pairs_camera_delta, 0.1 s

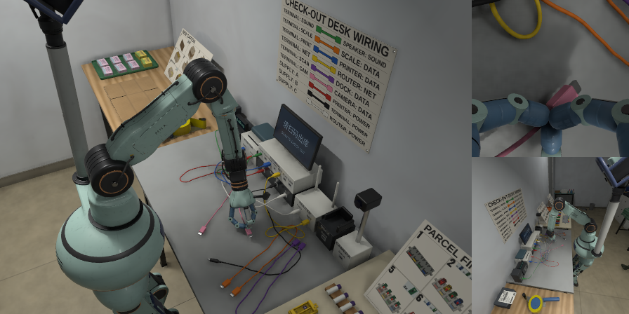R 39 256 1402, 16 97 19, -68 25 -69, 3, tips 0 -10 131, 7 4 129, -8 6 131. Base. Camera 1112, 0 -77 -63

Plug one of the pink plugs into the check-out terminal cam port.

position x=+0 y=-9 z=-8 rotation rx=+0.0 ry=-0.1 rz=+0.1 grip=-3 thumb thumb_x=+0 thumb_y=+4 thumb_z=-2 index index_x=-2 index_y=-1 index_z=+0 middle middle_x=+5 middle_y=-4 middle_z=-3 | base forward=+0 left=+0 turn_left=+0.0
